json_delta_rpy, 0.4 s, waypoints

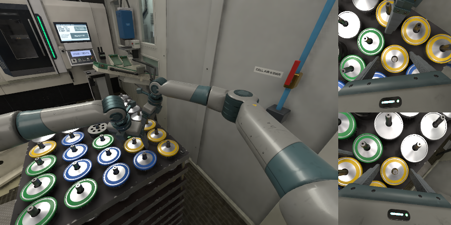R 787 -73 82, 21 27 -94, 79 -61 1, 108. L 650 1 83, 31 -16 -94, -46 -89 0, 108. Base. Camera 144 -25 558, 82 -23 -53, -27 -96 0

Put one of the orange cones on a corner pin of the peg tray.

{"right": {"position": {"x": -1.2, "y": -2.5, "z": 57.9}, "rotation": {"roll": 0.2, "pitch": -0.3, "yaw": -3.8}}, "left": {"position": {"x": -0.6, "y": -0.6, "z": 57.5}, "rotation": {"roll": -0.3, "pitch": -0.7, "yaw": 0.0}}, "base": {"forward": 0.0, "left": 0.1, "turn_left": 0.0}}
